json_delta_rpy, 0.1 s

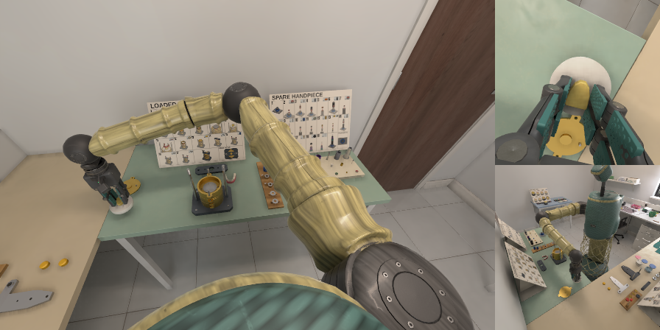R 750 111 855, 0 0 -100, 32 95 0, 28. Base. Head -33 44. Camera 119 -46 1448, 60 -40 -69, -55 -83 0

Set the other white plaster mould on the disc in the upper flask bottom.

{"arm": {"grip": 0.00}}
